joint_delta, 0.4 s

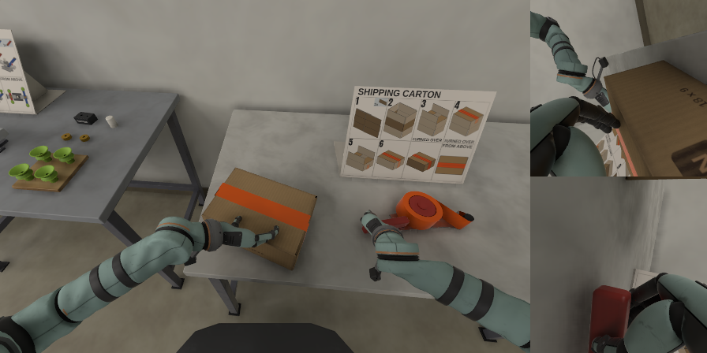R joints 11 55 -42 119 9 -78 45, 426 -326 34, 34 -63 -70, 88 47 0, 17, tips 17 24 104, 18 54 106, 3 52 104. L joints 19 39 -42 123 61 -43 -66, 385 21 113, 74 -36 -56, 39 92 -7, 81, tips 11 8 102, 17 -84 105, 3 -90 105. Torso joints 276. Base. Head 0 45. Camera 118 -2 620, 64 0 -77, 0 -100 0

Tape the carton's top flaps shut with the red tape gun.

R500501502500503503501511t498491500i500507500m501508500 L501498497493494493500487t506499501i507511502m499500500 B500500500
